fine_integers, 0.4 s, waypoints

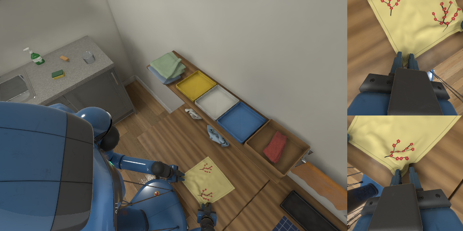R 374 -147 19, 30 46 -84, 84 -54 0, 25. L 321 61 20, 48 -25 -84, -46 -89 0, 20. Base. Camera 260 -185 1138, 15 52 -84, 91 -41 -9
37389,-14666,1950,-24393,-13275,-7227,2513,32130,6116,1991,28113,-6768,8313,2008,0,0,0

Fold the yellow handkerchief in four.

37280,-15047,1928,-24410,-13280,-7196,3010,32052,6152,2087,28121,-6758,8329,2406,-1,-4,-2
